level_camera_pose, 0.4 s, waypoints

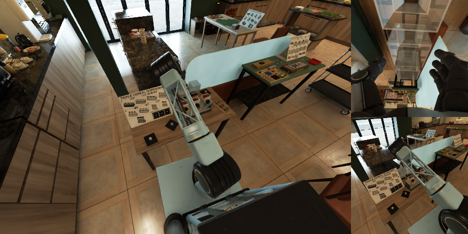R 90 765 983, 39 91 17, -40 0 92, 122, tips 0 -74 176, 30 71 178, 0 72 178, -30 71 179. Base. Camera 938, 0 80 60, 100 0 0
R523691496539591517460500592122t500500500i500500500m500500500r500500500 B500500500

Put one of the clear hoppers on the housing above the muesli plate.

R522705495538591517460500592122t500499500
